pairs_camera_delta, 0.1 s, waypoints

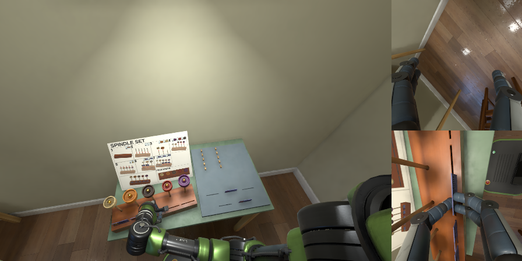R -181 391 740, 12 45 89, 31 83 -46, 0, tips 0 -12 146, 12 2 143, -12 2 142. L -751 669 594, -33 41 85, 67 74 -9, 126, tips 0 75 145, 12 -74 147, -12 -74 147. Base. Head -9 49. Camera 1717, 0 -66 -75

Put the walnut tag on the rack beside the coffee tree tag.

R: position x=-17 y=+1 z=+2 rotation rx=+0.0 ry=+1.0 rz=+2.5 thumb thumb_x=+0 thumb_y=+7 thumb_z=-3 index index_x=+0 index_y=-4 index_z=-2 middle middle_x=+0 middle_y=-5 middle_z=-2 | L: position x=+0 y=+0 z=+0 rotation rx=+0.0 ry=+0.0 rz=+0.0 | base forward=+0 left=+0 turn_left=+0.0
